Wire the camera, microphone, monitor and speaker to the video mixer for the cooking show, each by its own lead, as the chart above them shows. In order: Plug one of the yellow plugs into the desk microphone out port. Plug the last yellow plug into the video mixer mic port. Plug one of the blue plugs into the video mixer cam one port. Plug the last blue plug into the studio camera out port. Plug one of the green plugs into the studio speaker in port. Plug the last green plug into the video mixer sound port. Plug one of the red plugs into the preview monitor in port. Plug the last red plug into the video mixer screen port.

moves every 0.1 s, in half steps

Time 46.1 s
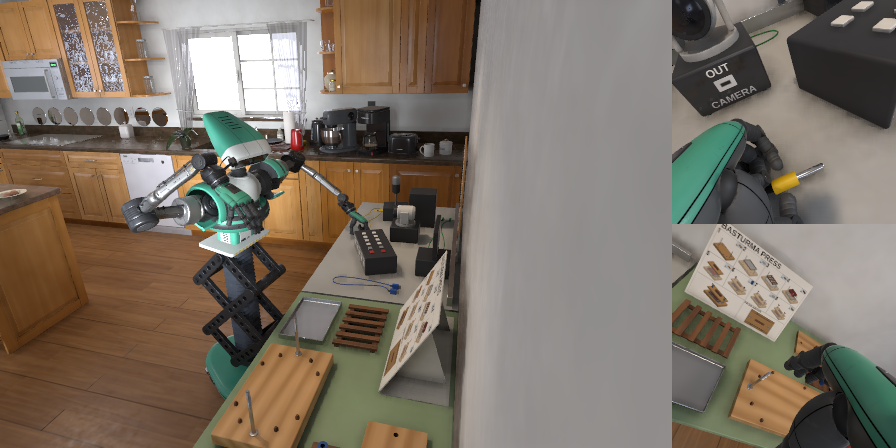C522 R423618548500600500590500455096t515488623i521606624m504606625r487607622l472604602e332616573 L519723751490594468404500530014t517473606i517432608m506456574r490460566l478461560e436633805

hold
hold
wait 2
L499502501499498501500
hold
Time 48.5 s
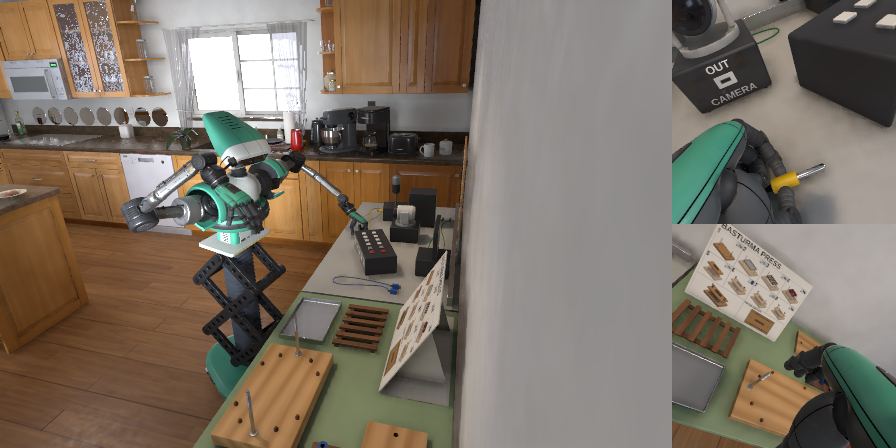C522 R423618548500600500590500455096t515488623i521606624m504606625r487607622l472604602e332616573 L519724752490594467404500529002t518467606i518443608m507456570r490460562l479461556e437633805

L500482500m500500497r500500497
L500478500t501494497i502508496m500500497r500500497l501499498
L500474500m500500497r500499497l501499498
L501468499m500500497l500499498
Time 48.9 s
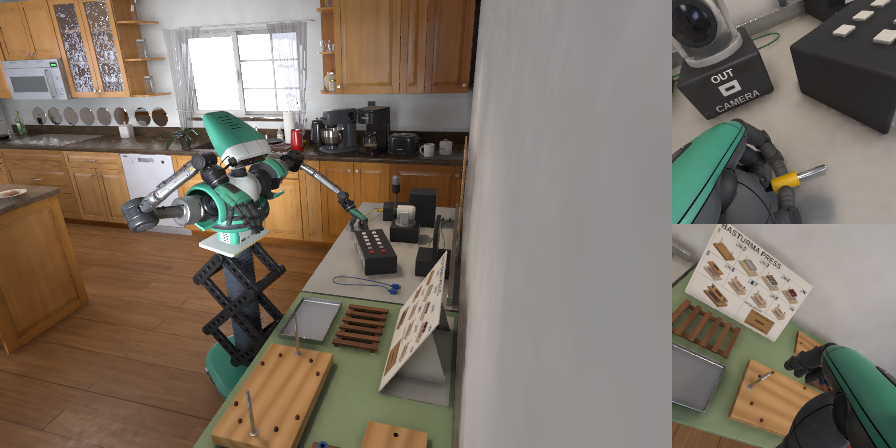C522 R423618548500600500590500455096t515488623i521606624m504606625r487607622l472604602e332616573 L519719752489594468404499529002t518466606i520443608m507456566r490459558l479460553e435632806

L501472499
Lm500499498r500499498l500499499
L501496499
hold
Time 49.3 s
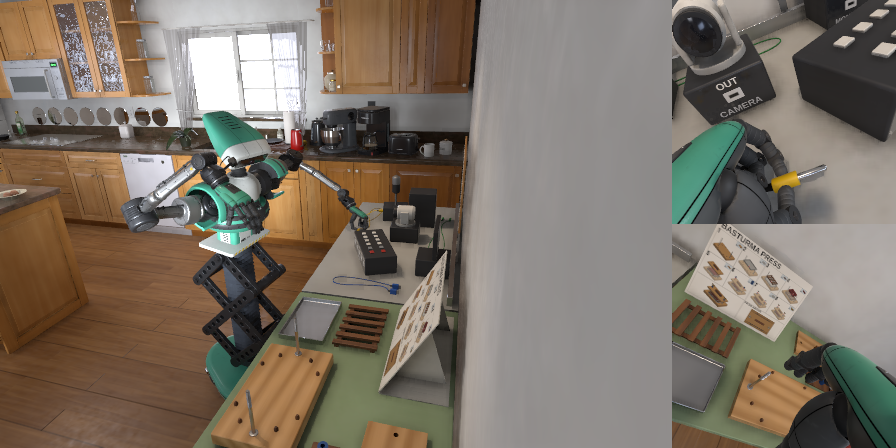C522 R423618548500600500590500455096t515488623i521606624m504606625r487607622l472604602e332616573 L519716751489594468404499529002t518466606i520443608m507455563r490458557l479459552e434632806

Lm500500499r499499499l500499499
hold
L499494499
L497474500
L497450503
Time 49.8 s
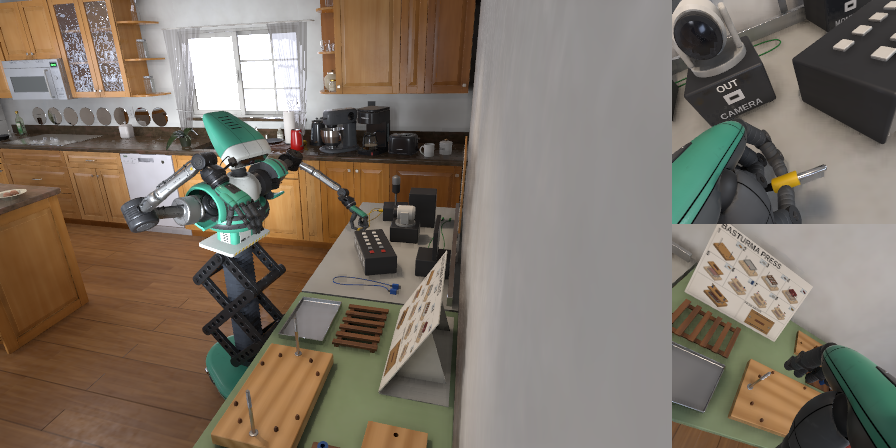C522 R423618548500600500590500455096t515488623i521606624m504606625r487607622l472604602e332616573 L519714751489594468404499530002t518466606i520443608m507455563r490458556l478458551e433631806

L498424514
L497410527
L492414553500498500500t500493497r500499500
L489430572500494500500t501492496i501510495e444500507
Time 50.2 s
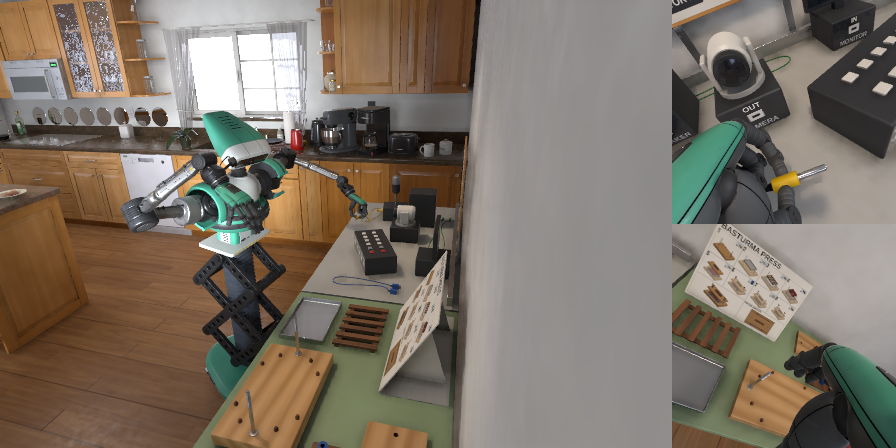C522 R423618548500600500590500455096t515488623i521606624m504606625r487607622l472604602e332616573 L518698757490594468404500529002t518466606i520443608m507455563r490458556l478458551e424628808

L494456574499488501500t501490495i501511494
L499480559500484503500t501488494i501512493
L502494535500488503500t501489495i501511494
Lt501494497i500507496
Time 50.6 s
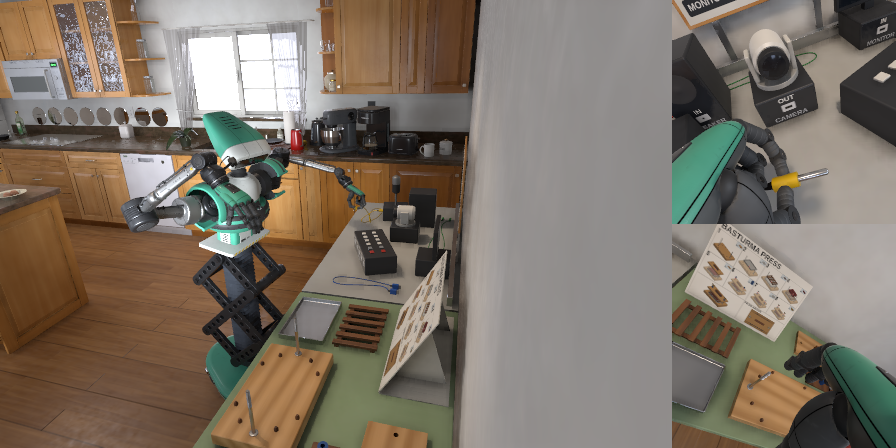C522 R423618548500600500590500455096t515488623i521606624m504606625r487607622l472604602e332616573 L517692769492594467402499520002t517466606i520444608m507455563r490457556l478458551e418628808

hold
hold
hold
hold
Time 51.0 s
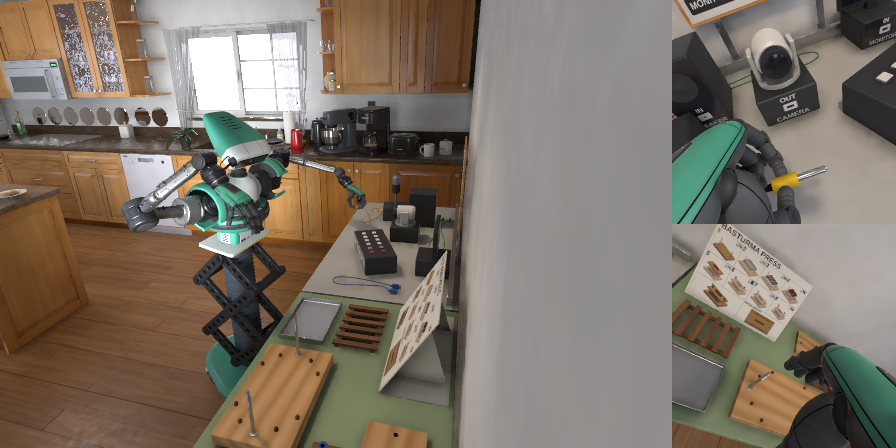C522 R423618548500600500590500455096t515488623i521606624m504606625r487607622l472604602e332616573 L517692769492594467402498520002t517466606i519443608m507455563r490457556l478458551e418628808

B500495498
B501487496
B502477492
B502468489
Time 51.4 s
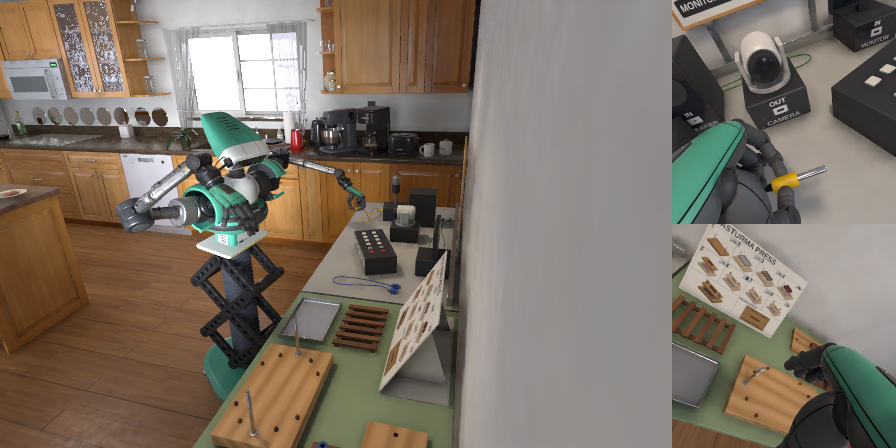C522 R418617542500600499589500454096t515488623i521606624m504606625r487607622l472604602e329616569 L517693762491594467402498521002t517466606i519443608m507455563r490457556l478458551e417628803

B503458486
B503451484
B503446482
B503442481
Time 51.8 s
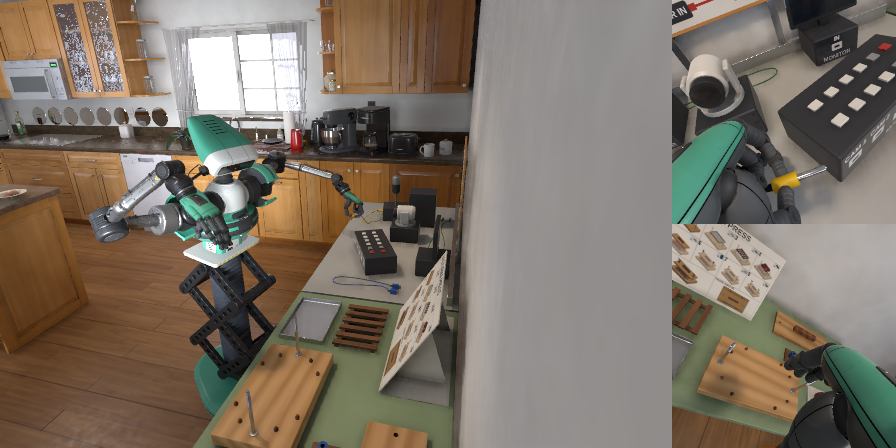C522 R403618521500600500587500450096t515488623i521606624m504606625r487607622l472604602e316616554 L511692736490594467403498526002t517466606i519443608m507455563r490457556l478458551e414628784

L500498500501500499500 B504438480
L499498499 B504437479
B504437479
B504439480
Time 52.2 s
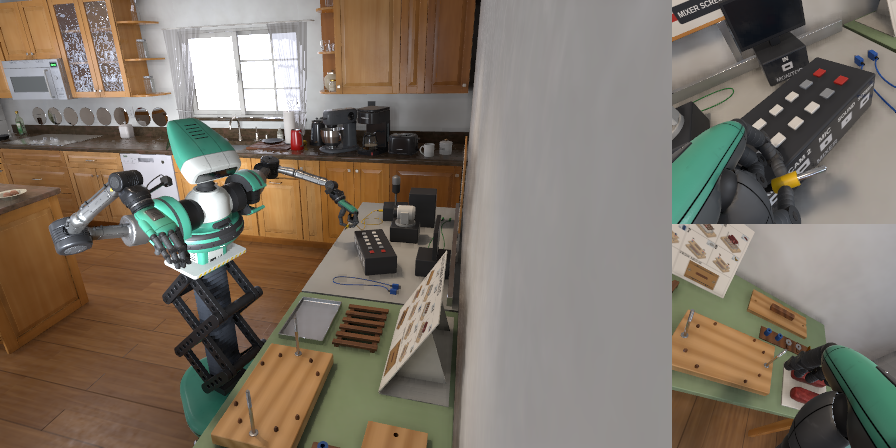C522 R382618496500600500583500445096t515488623i521606624m504606625r487607622l472604602e298616535 L503692704488594469405499532002t517466606i519443608m507455563r490457556l478458551e410628758

B503443481
B503449483
B503455485
B503463488
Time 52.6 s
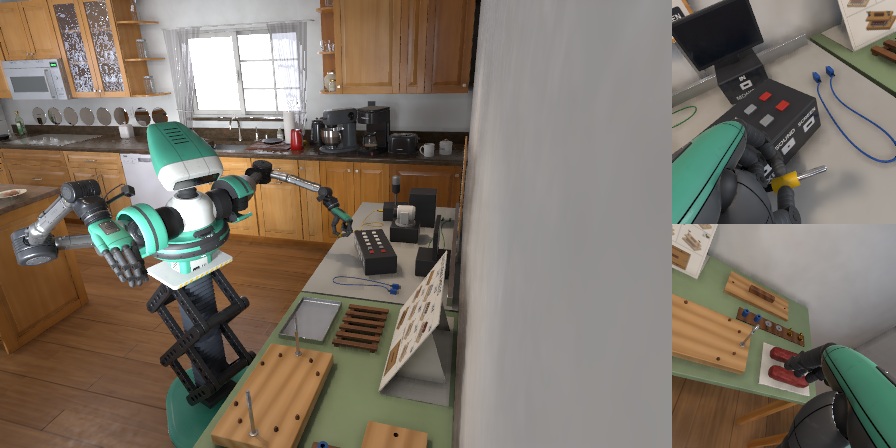C522 R365618477500600500581500441096t515488623i521606624m504606625r487607622l472604602e282616519 L496692680487594469407499536002t517466606i519443608m507455563r490457556l478458551e404628737

L503502503 B502472490
B501482494
B500491497
hold
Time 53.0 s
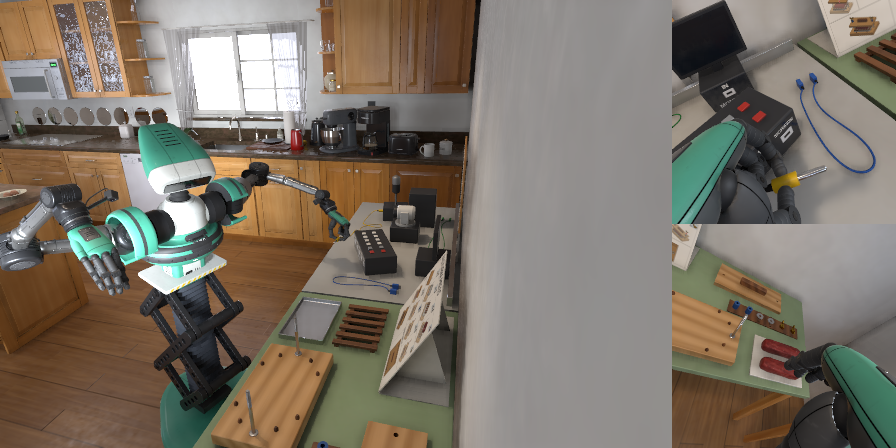C522 R359618471500600500580500440096t515488623i521606624m504606625r487607622l472604602e275616513 L493692672487594470407499537002t517466606i519443608m507455563r490457556l478458551e402628729

hold
hold
hold
hold
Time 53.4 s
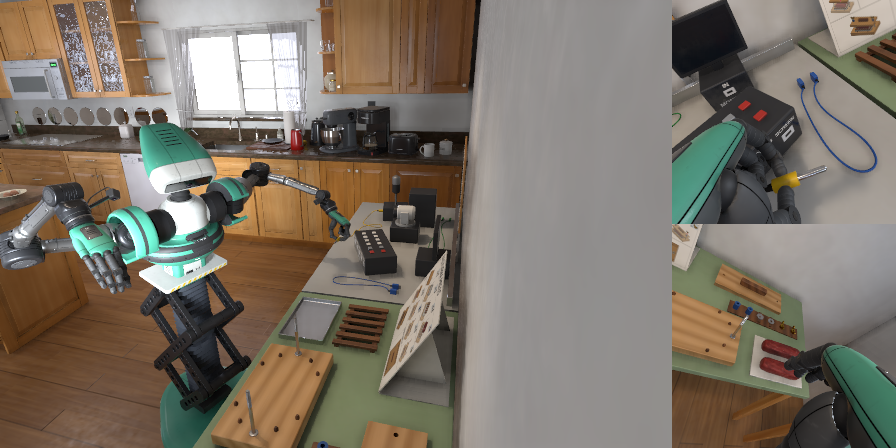C522 R359618472500600500580500440096t515488623i521606624m504606625r487607622l472604602e275616513 L493692672486594469407499537002t517466606i519443608m507455563r490457556l478458551e402628729

hold
hold
hold
hold
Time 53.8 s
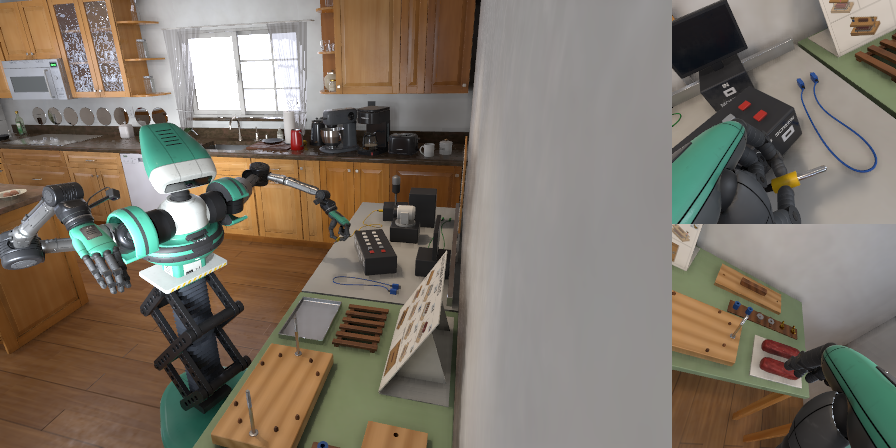C522 R359618472500600500580500440096t515488623i521606624m504606625r487607622l472604602e275616513 L493692672486594469407499537002t517466606i519443608m507455563r490457556l478458551e402628729

hold
L502500504501488501500
L504502507501476501500
L505504510502462504500
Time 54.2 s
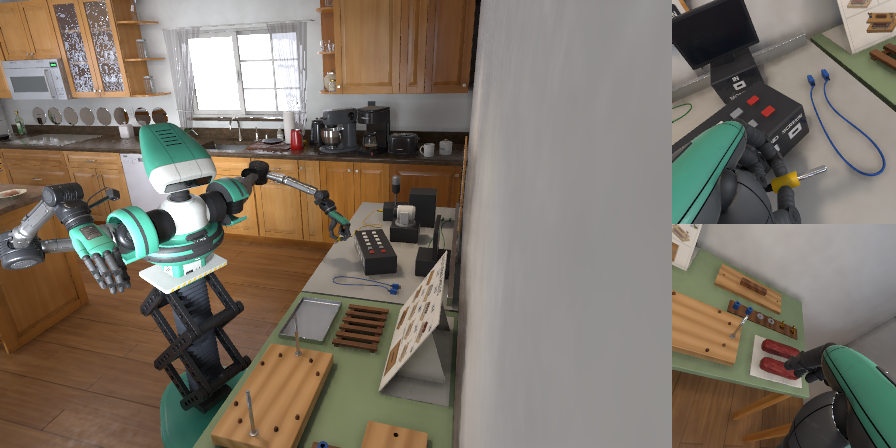C522 R359618472500600500580500440096t515488623i521606624m504606625r487607622l472604602e275616513 L494692673489594469404498527002t517466606i519443608m507455563r490457556l478458551e401626729

L505504510503452506500
L503504511503444506500t501493496e498460493
L505504510502438507500e503472494
L505504510502436507500t501491495i501509495e507488496
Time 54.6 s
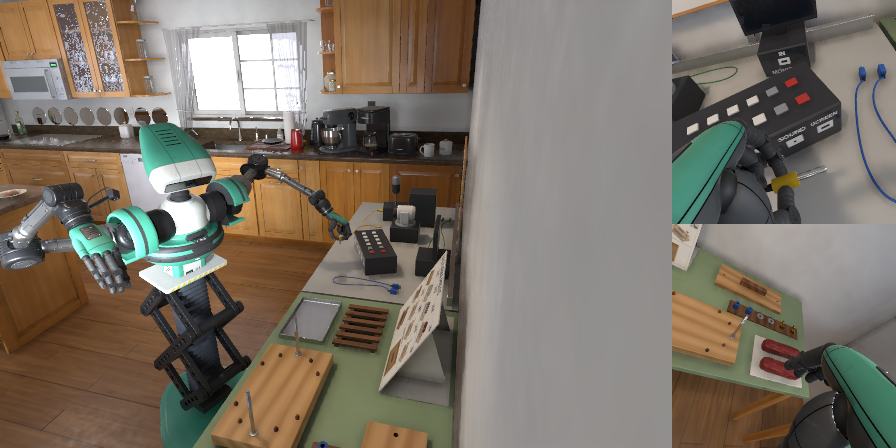C522 R359618472500600500580500440096t515488623i521606624m504606625r487607622l472604602e275616513 L495693675497594467401493487002t517466606i519443608m507455563r490457556l478458551e401619728

L505504510502434507500t502490494i502511494
L505504510500434508500t502488493i502512493
L506504508499434507500t502487493i502513492
L506504508499434507500t502485491i498514491
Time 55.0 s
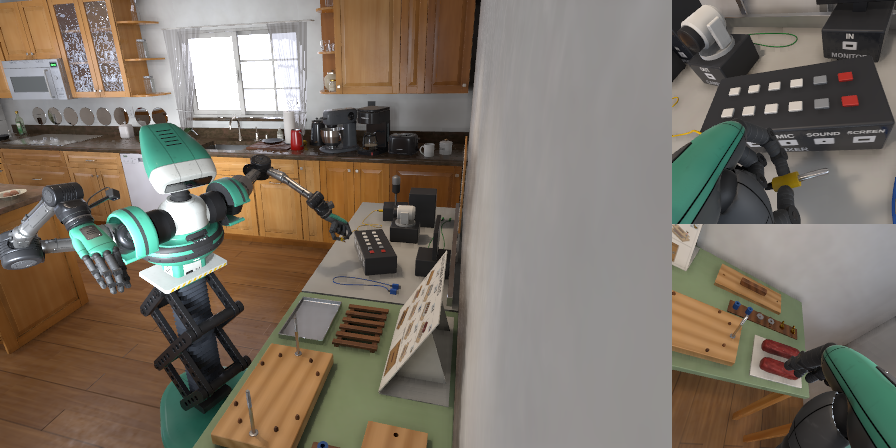C522 R359618472500600500580500440096t515488623i521606624m504606625r487607622l472604602e275616513 L496694677508595468418488444001t517466606i520444608m507455563r490457556l478458551e405620727

L505504510496434507500
L503506508496436507500
L503508508496436507500t502486492
L504508507496434507500
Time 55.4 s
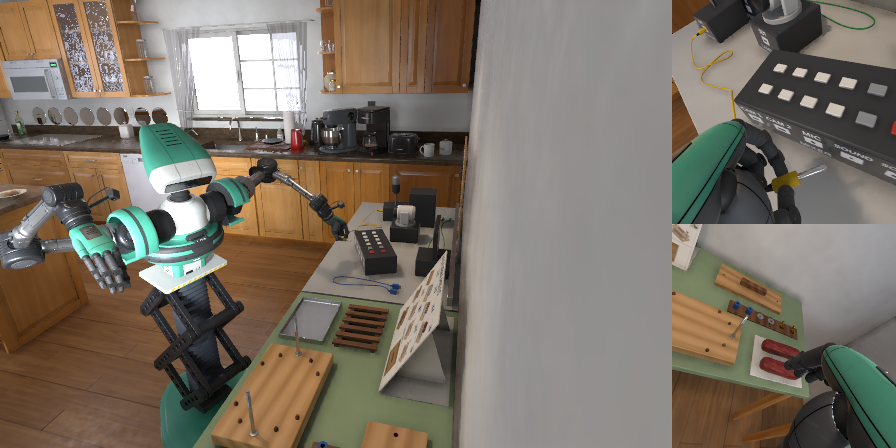C522 R359618472500600500580500440096t515488623i521606624m504606625r487607622l472604602e275616513 L498696680517594471452483414001t518466606i520444608m507455563r490457556l478458551e412623725

L506508505495434506500
L504510507493436504500
L504512507493436504500
L504516507493436504500
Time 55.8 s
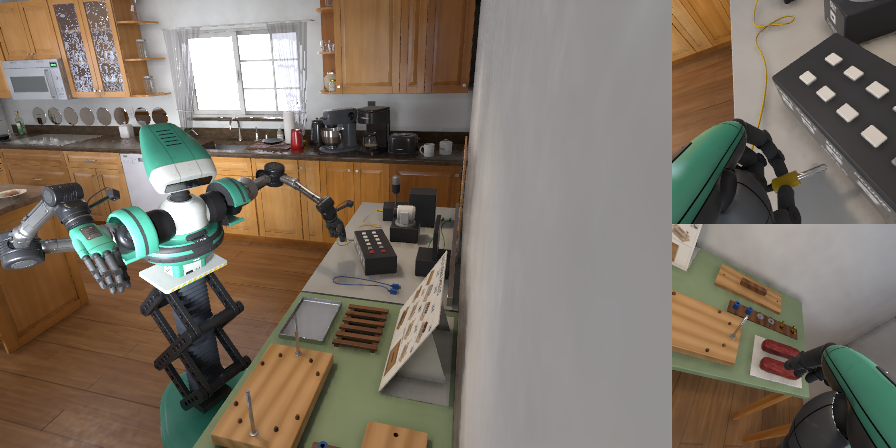C522 R359618472500600500580500440096t515488623i521606624m504606625r487607622l472604602e275616513 L499698681527594477496477403001t518466606i520444608m507455563r490457556l478458551e421627721

L506524505492440503500
L507548507496460502500
L509570505499480501500
L507572504
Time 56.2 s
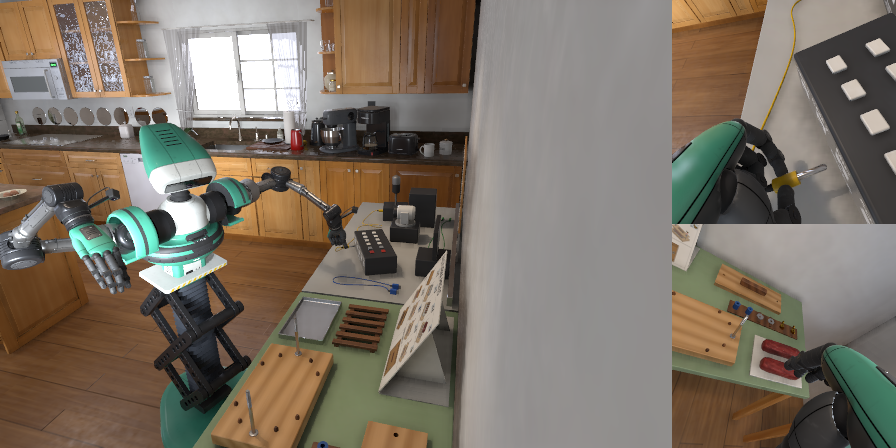C522 R359618472500600500580500440096t515488623i521606624m504606625r487607622l472604602e275616513 L501709682531593481520474405001t518466606i520444608m507455563r490457556l478458551e428632717

L504554501
L503528500
hold
Lt502490494i501510494
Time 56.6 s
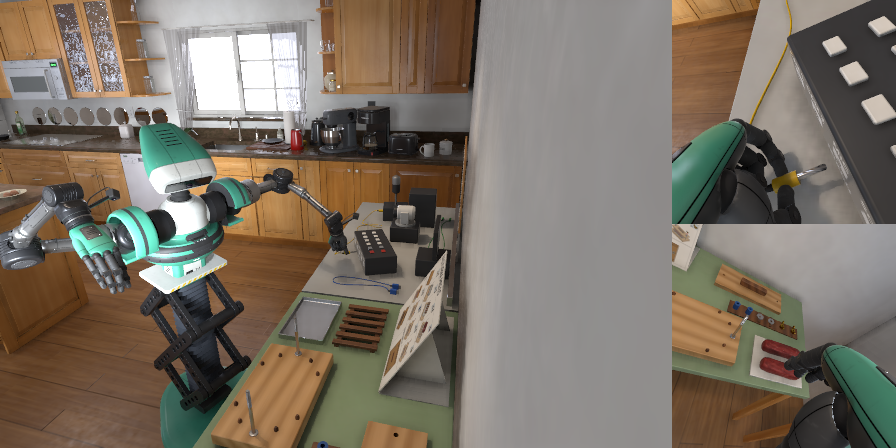C522 R359618472500600500580500440096t515488623i521606624m504606625r487607622l472604602e275616513 L501714682531593481520474405001t518466606i520444608m507455563r490457556l478458551e430633716

Lt502494497i500506497
L501500501t501494497i499507497
L509502503500504500500
L517504502499508499500
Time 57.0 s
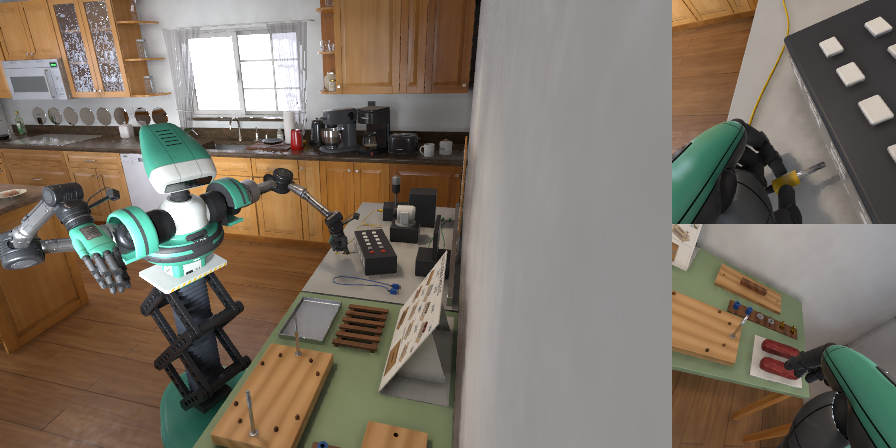C522 R359618472500600500580500440096t515488623i521606624m504606625r487607622l472604602e275616513 L502714683530593481518474405002t519466606i518443608m507455563r490457556l478458551e430633716

hold
L506500500
L504498501
L509498503
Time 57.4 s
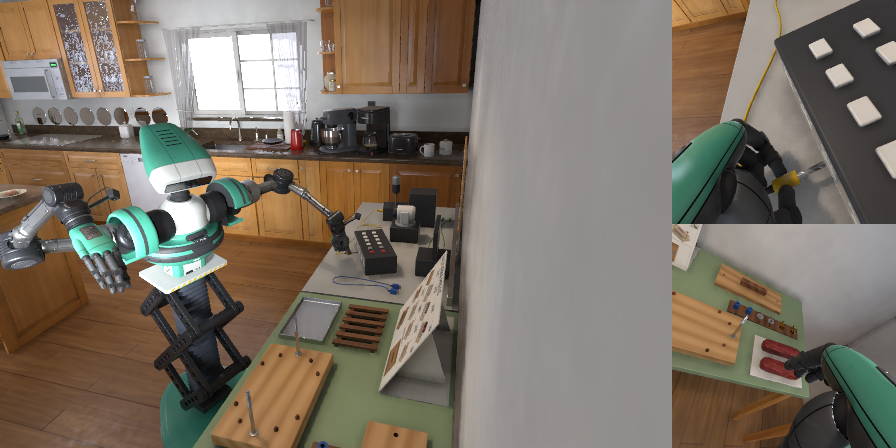C522 R359618472500600500580500440096t515488623i521606624m504606625r487607622l472604602e275616513 L504714683531593480517474405002t519466606i518443608m507455563r490457556l478458551e430634716

L511500503
L511500500
L510500501500500500500i502508495
Lt501492496i502510494
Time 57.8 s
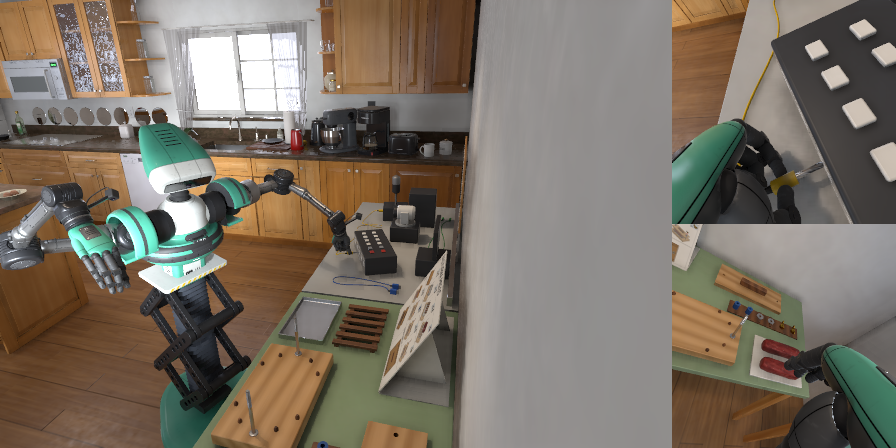C522 R359618472500600500580500440096t515488623i521606624m504606625r487607622l472604602e275616513 L505715683530593480517474405002t518466606i519443608m507455563r490457556l478458551e431634715

Lt501490495i502511493
Lt502489494i503512493
Lt502488494i503514492
Lt502486493i503515491
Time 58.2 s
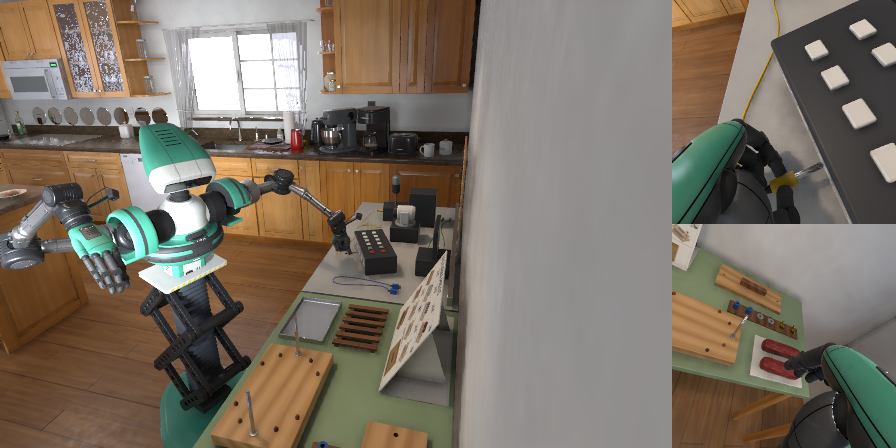C522 R359618472500600500580500440096t515488623i521606624m504606625r487607622l472604602e275616513 L505715683530593480517474405001t517465605i518443608m507455563r490457556l478458551e431634715

L506498500
L493500499t503486493
L483500498
L483500498
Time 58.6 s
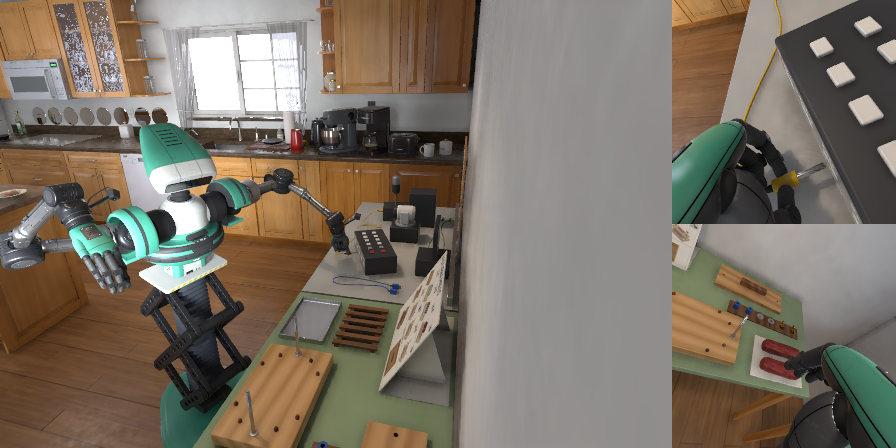C522 R360618472500600500580500440096t515488623i521606624m504606625r487607622l472604602e275616513 L503715683531593480517474405001t518466606i519443608m507455563r490457556l478458551e430634716

L490498499t501490495i501511494
Lt501495497i501507496
hold
hold
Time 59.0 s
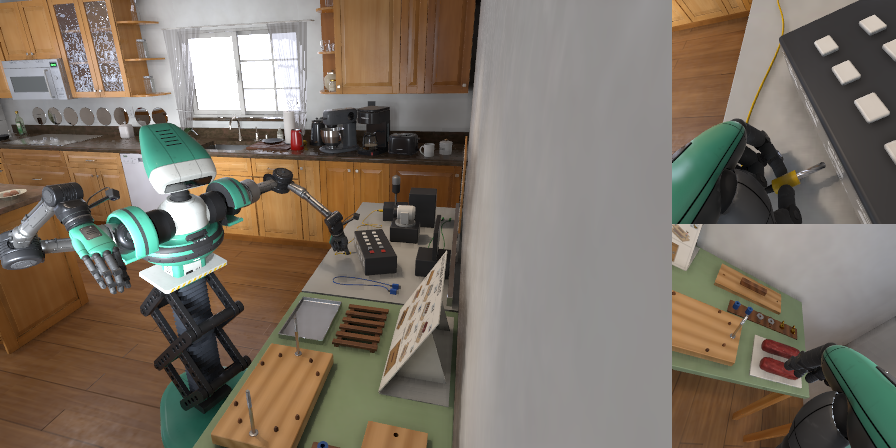C522 R359618472500600500580500440096t515488623i521606624m504606625r487607622l472604602e275616513 L502715683530593480517474405002t519466606i519443608m507455563r490457556l478458551e430633716

hold
L507502501500504503500
L511504503500508506500
L510502501
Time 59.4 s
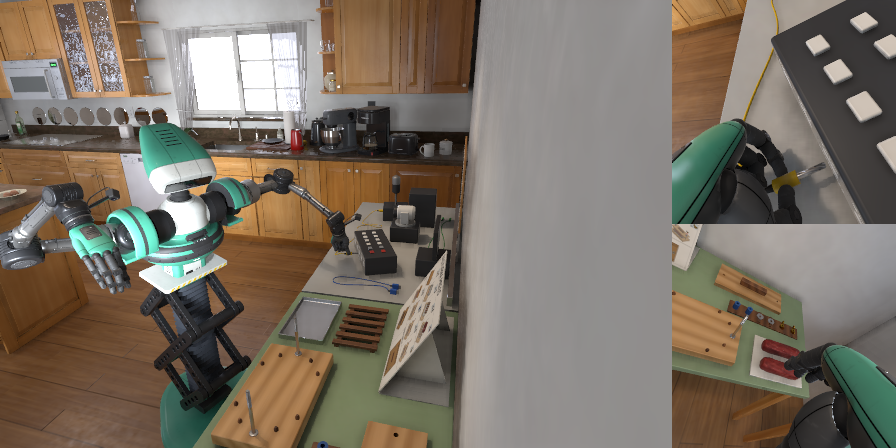C522 R359618472500600500580500440096t515488623i521606624m504606625r487607622l472604602e275616513 L504715683527594479514474404002t519466606i519443608m507455563r490457556l478458551e430634716

L504500501500504500500
L504500501
L507500501500500500500
L511500500
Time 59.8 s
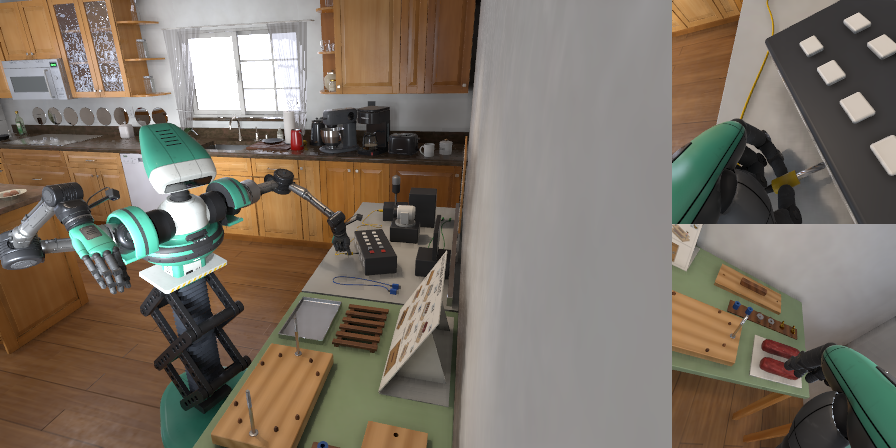C522 R359618472500600500580500440096t515488623i521606624m504606625r487607622l472604602e275616513 L505715683527594478514474404002t518466606i519443608m507455563r490457556l478458551e431634715

L511498500
L511498500t501493497i501509495
Lt501492496i501511494
Lt502490495i502512493
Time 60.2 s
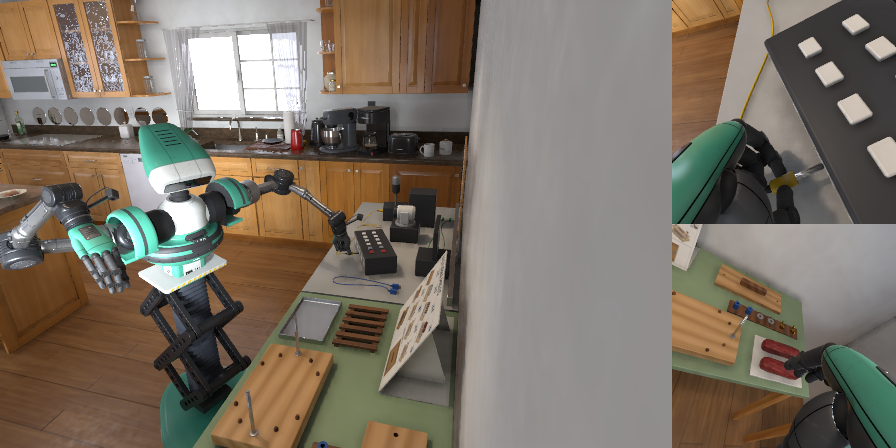C522 R359618472500600500580500440096t515488623i521606624m504606625r487607622l472604602e275616513 L505715683527594479514474404001t517465606i518443608m507455563r490457556l478458551e431635715

Lt502489494i503513492
Lt502487493i503515491
Lt503487493
L506500500
L493500499
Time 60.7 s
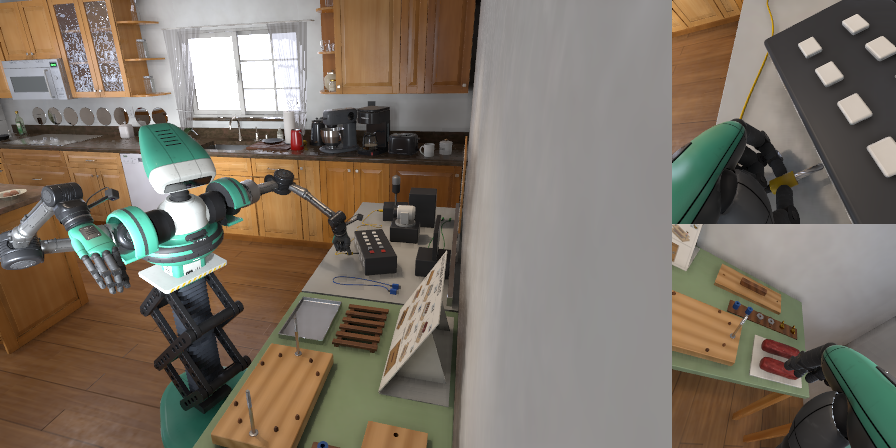C522 R359618472500600500580500440096t515488623i521606624m504606625r487607622l472604602e275616513 L505715683527594479514474404001t517465605i519443608m507455563r490457556l478458551e431635715

L482500499
L482500499
Lt501490495i502511493
Lt501495498i501507496
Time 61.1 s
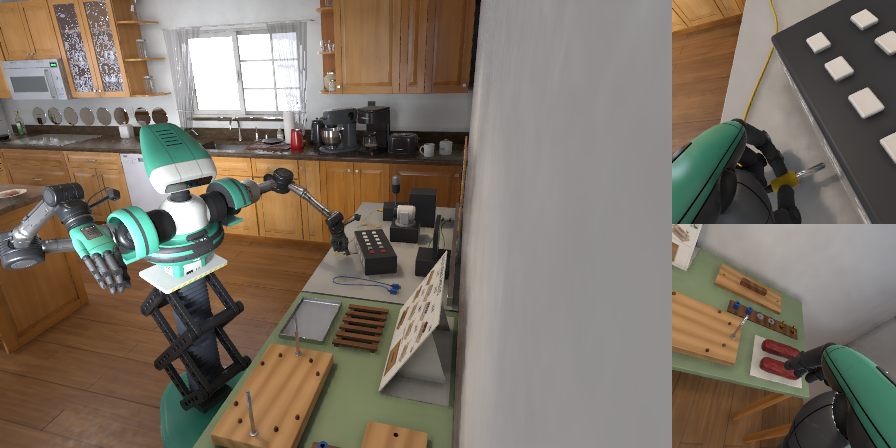C522 R360618472500600500580500440096t515488623i521606624m504606625r487607622l472604602e275616513 L503715683528594478513474404001t518466606i520443608m507455563r490457556l478458551e430633716

Lt500495498
hold
Lt501494497
L500498500
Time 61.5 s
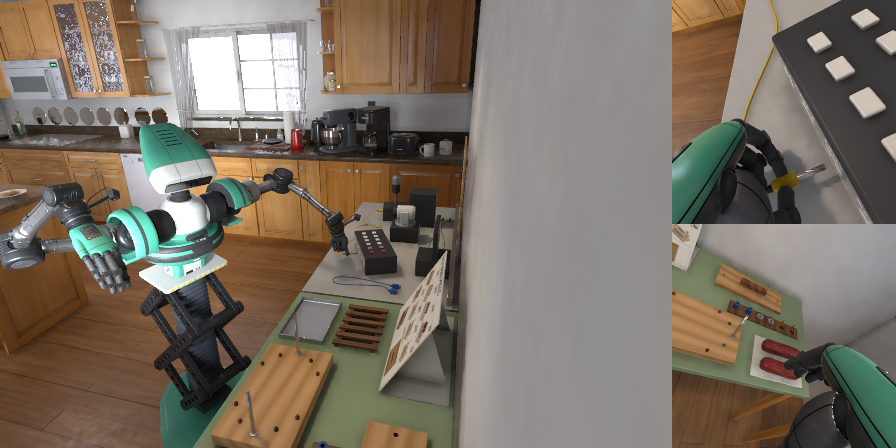C522 R359618472500600500580500440096t515488623i521606624m504606625r487607622l472604602e275616513 L502715683527594478514474404002t518466606i519443608m507455563r490457556l478458551e430633716

L506492500500496503500
L510488501500492506500
L508492500499492504500
L504496498
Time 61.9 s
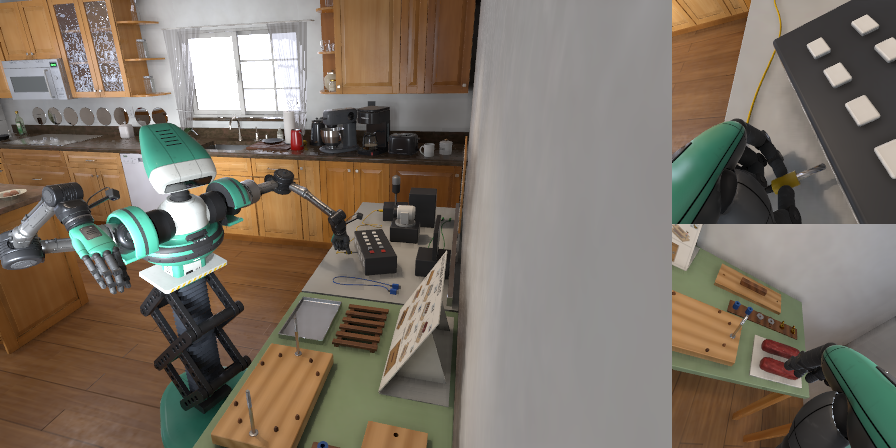C522 R359618472500600500580500440096t515488623i521606624m504606625r487607622l472604602e275616513 L504714683526594479518474405002t518466606i519443608m507455563r490457556l478458551e431634715

L504498501
L509498503
L511500503
L513500501
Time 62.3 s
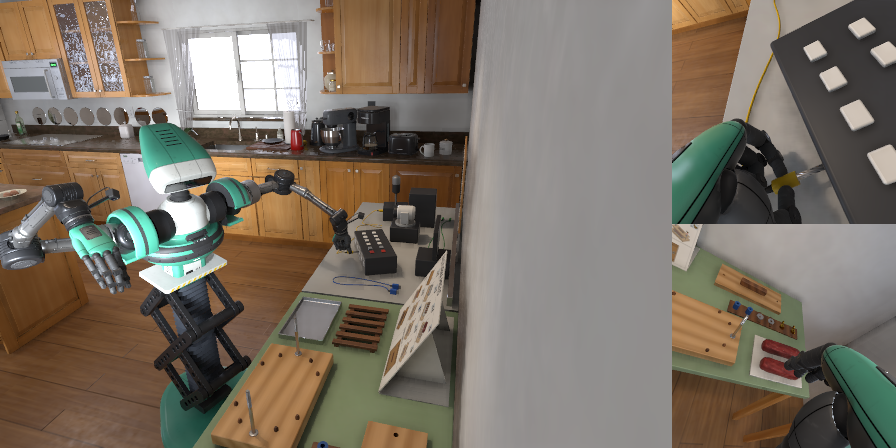C522 R359618472500600500580500440096t515488623i521606624m504606625r487607622l472604602e275616513 L505714683526594479518474405002t518466606i519443608m507455563r490457556l478458551e432635714

hold
hold
hold
L517500502t501493496i501508495
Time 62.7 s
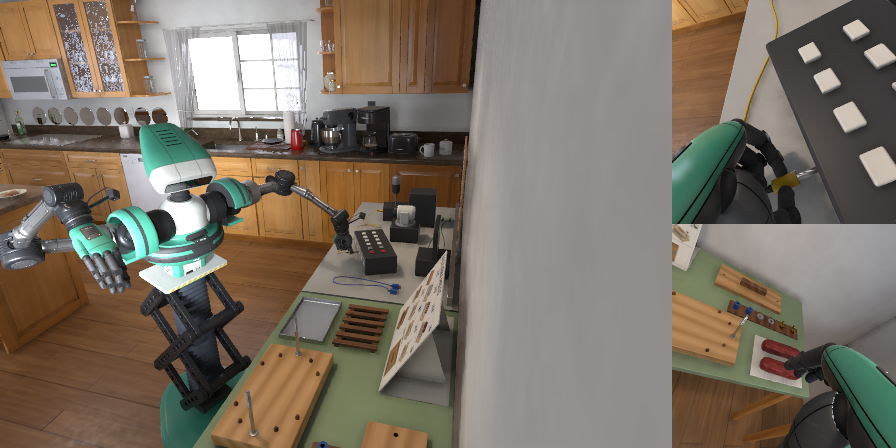C522 R359618472500600500580500440096t515488623i521606624m504606625r487607622l472604602e275616513 L506714683526594479518474405002t518466606i519443608m507455563r490457556l478458551e432635714

L534500505t501491495i501510494
L543500504
L541500506t503488494i503513493
L534498505t504487493i503515491
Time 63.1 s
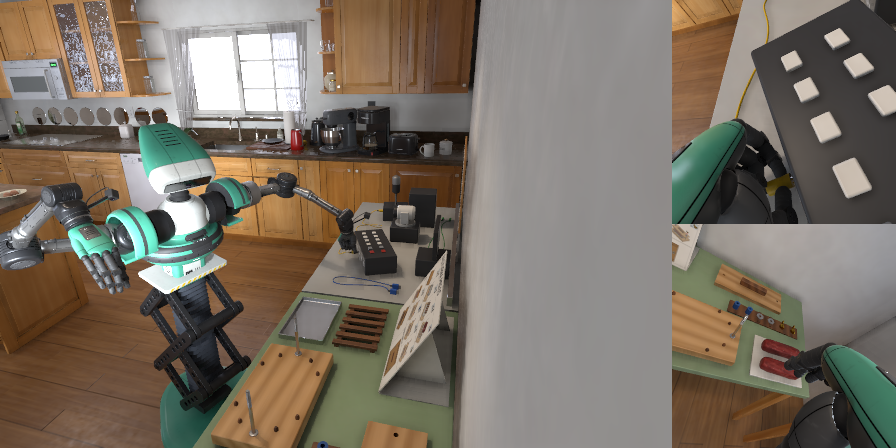C522 R359618472500600500580500440096t515488623i521606624m504606625r487607622l472604602e275616513 L512714684525594479518474405001t515466606i518443608m507455563r490457556l478458551e435638711

Lt505484492i504517489
Lt505482490i504518487
Lt506480488i505520485
Lt506479487i505521484
hold
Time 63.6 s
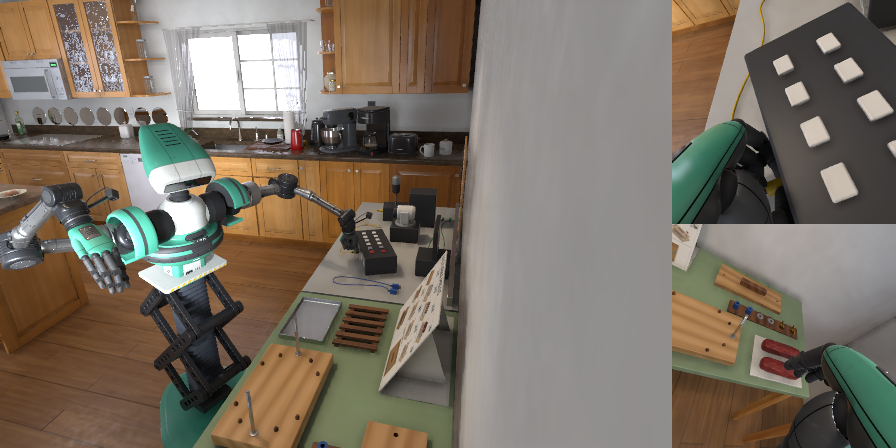C522 R359618472500600500580500440096t515488623i521606624m504606625r487607622l472604602e275616513 L514714684526594479518474405001t515465606i518443608m507455563r490457556l478458551e436638710

L509498503
L501500501
L494500500
L492498500
L492498500
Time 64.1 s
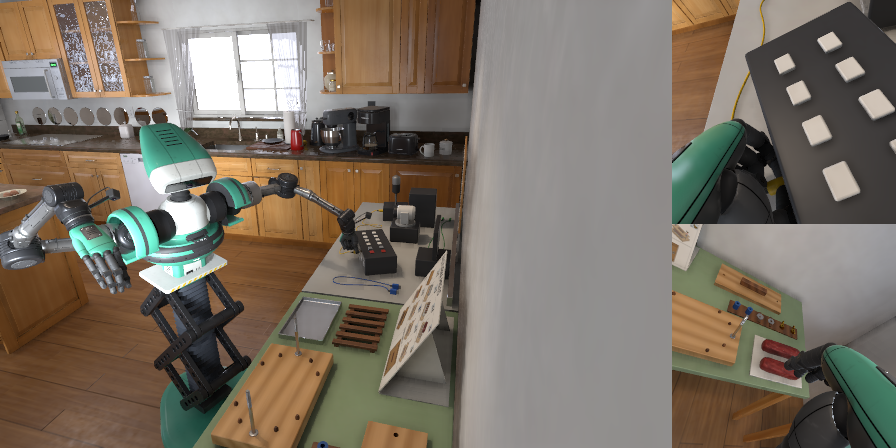C522 R360618472500600500580500440096t515488623i521606624m504606625r487607622l472604602e275616513 L513714684526594479518474405001t517465606i519443608m507455563r490457556l478458551e435638711

L492498500
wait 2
L494498500t502489494i502511493
L494498500501500501500t499500500i500501500
Lt500501500i500499500
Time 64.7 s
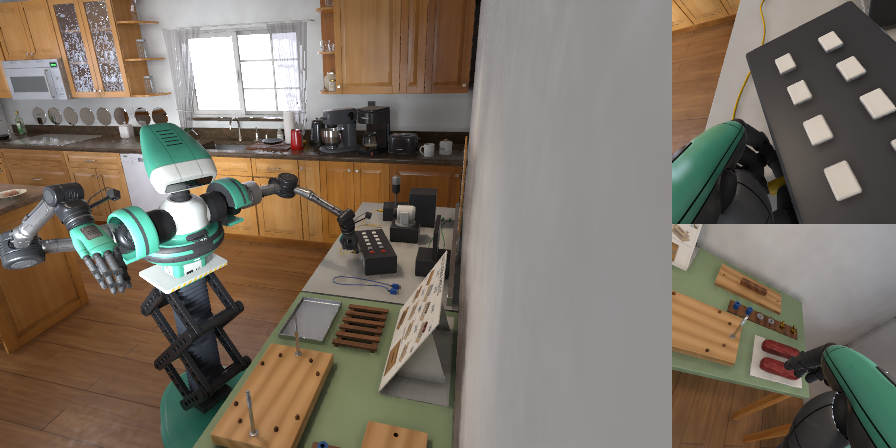C522 R360618472500600500580500440096t515488623i521606624m504606625r487607622l472604602e275616513 L513714684526594479518474405002t517466606i518443608m507455563r490457556l478458551e435638711

L494496500t500502500i500499500
L483486498t500502500i500498499
L470474497t500503500i500498499
L463464495t500507500i499491499m500501504r500502503l500501503
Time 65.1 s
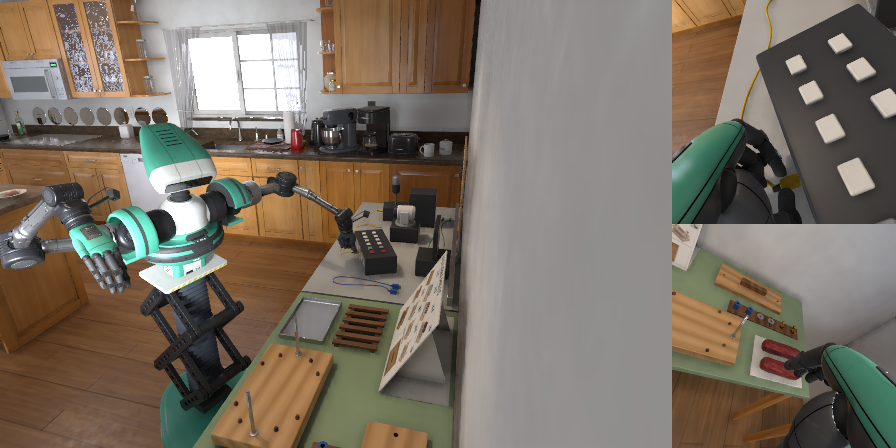C522 R360618472500600500580500440096t515488623i521606624m504606625r487607622l472604602e275616513 L510711684525595480518475405006t517469607i518440608m507455563r490457556l478458551e433636713

L463462495t500504500i499493500m500501506r500503504
L476476496m500500506r500500505l501502505
L490492499m500500506r500500504l500501503
Lm500500505r500500502l500500503
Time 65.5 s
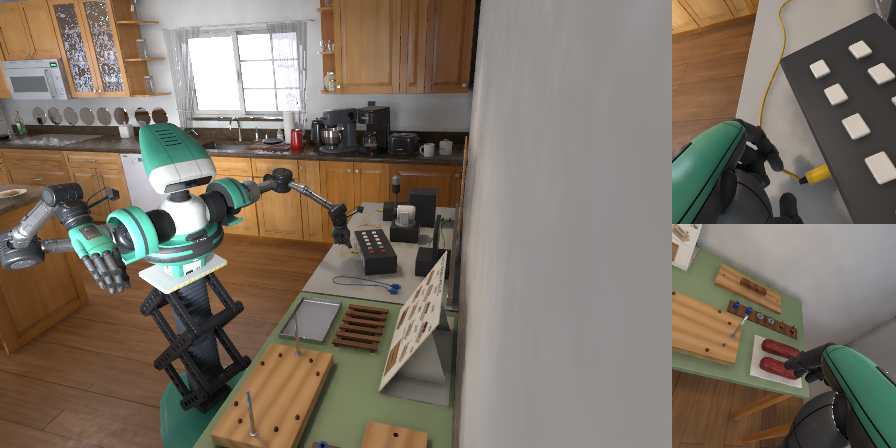C522 R359618472500600500580500440096t515488623i521606624m504606625r487607622l472604602e275616513 L504706683526594480518475405013t517473607i517434608m507456570r490459562l478460556e430633716

Lm500500504r500500502l500500502
Lr500500502
L500498500t500502504i499496506
Lt500512514i497484515
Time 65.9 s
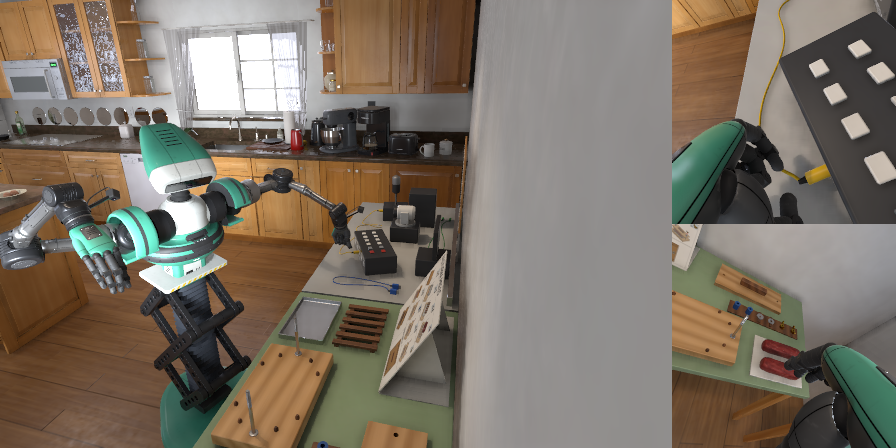C522 R359618472500600500580500440096t515488623i521606624m504606625r487607622l472604602e275616513 L504706683525595480518475405014t517473608i517432610m507456574r490459564l478460558e430633716

Lt501525517i498471515r500501501l501501501
Lt499531511i500469507r500500502l501500501
Lt499526503r500500502l501500501
Lt497514499i500491499r500500501l500500501
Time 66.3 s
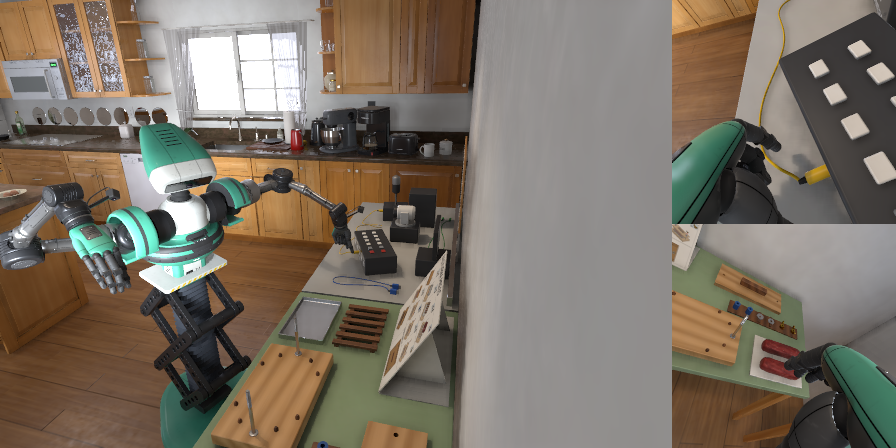C522 R359618472500600500580500440096t515488623i521606624m504606625r487607622l472604602e275616513 L505706683525595480518475405064t517506624i515397624m507456574r490459566l479460559e430633716

Lt498506499
hold
hold
L505476489501504496500t500498501i500503501
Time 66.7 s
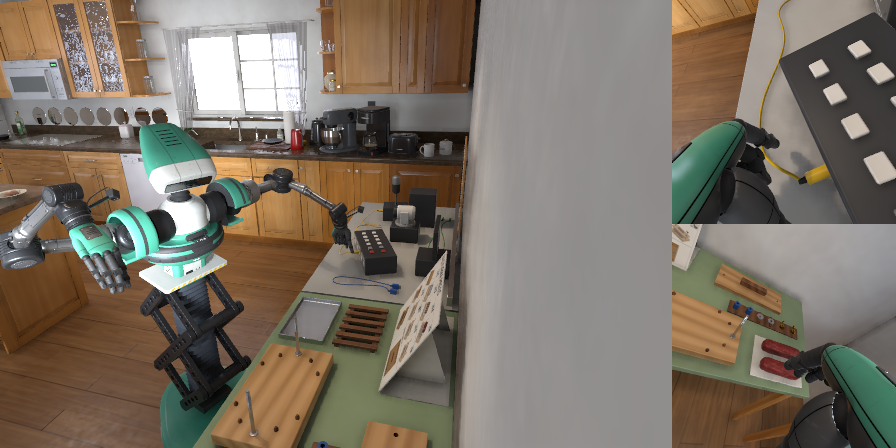C522 R359618472500600500580500440096t515488623i521606624m504606625r487607622l472604602e275616513 L505706683525595480518475405072t515512623i515394623m507456574r490460566l478461560e430633716

L513450474505508491500t500492501i500508502
L520428453511514486500t500489501i500511502
L526420434512518481500t500487501i500513501
L540422414514520480500i500511500
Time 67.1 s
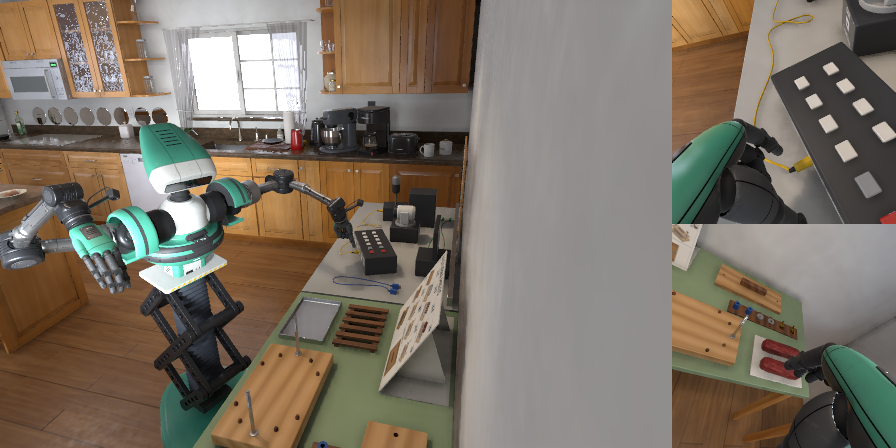C522 R359618472500600500580500440096t515488623i521606624m504606625r487607622l472604602e275616513 L509693674532593483507479402054t515501626i515407626m507456574r490460566l478461560e433634714

L554436399512520478500i500510500
L565466385511518480500t500497498i500510499e567530426
L573494379509516481500t500492499i500511500e568530410
L576514379508516480500t500490500i500511500
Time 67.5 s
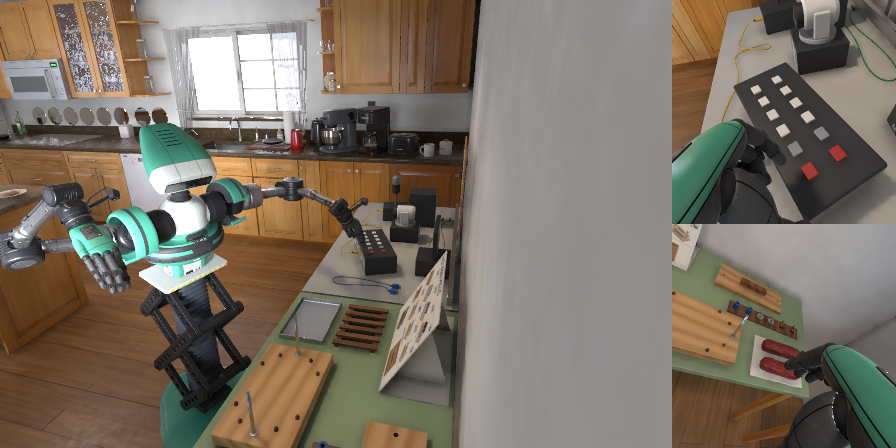C522 R359618472500600500580500440096t515488623i521606624m504606625r487607622l472604602e275616513 L522685652543589485492487401039t515493624i515421625m507456574r490460566l478461560e445640699

L572536386508518480500t500489500i500512500
L572552397506520476500t500490500i500506500
L572566409508522471500t500490500i500505500
L559586429505522472500t500494500i500501500
